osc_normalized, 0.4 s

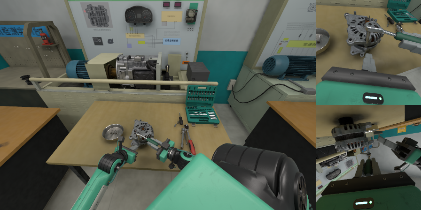R 447 -303 151, 97 24 -6, -24 97 0, 21. L 507 -230 98, 32 -76 -57, -92 -39 0, 0. Camera 116 -57 734, 59 -53 -61, -67 -75 0

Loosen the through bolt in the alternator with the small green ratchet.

[0.133, -0.243, -0.005, 0.011, 0.010, 0.749, 1.00, 0.000, -0.007, -0.006, 0.000, 0.000, 0.001, 1.00]
